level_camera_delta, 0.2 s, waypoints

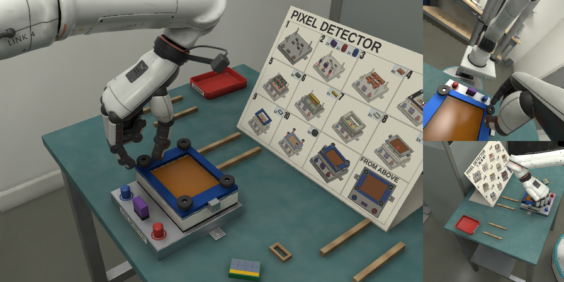R -137 517 663, 1 100 1, -90 1 -44, 16, tips 21 40 177, 21 93 178, 9 62 105, -14 57 93, -30 55 85. Base. Camera 611, -1 59 81, 100 2 0

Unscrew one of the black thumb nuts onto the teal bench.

R500499500500499500493t500503500i500492500m500500500r500500500l500500499 B500500500
